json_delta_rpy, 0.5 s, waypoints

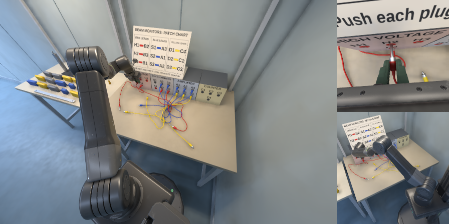R 515 -609 959, 10 -40 -91, -97 -24 0, 13. Base. Head -57 50. Camera -127 -68 1531, 35 -54 -77, -84 -54 0

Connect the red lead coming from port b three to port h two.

{"arm": {"position": {"x": 3.4, "y": -13.3, "z": 0.1}, "rotation": {"roll": -0.1, "pitch": 0.0, "yaw": 0.0}, "grip": 0.00}}
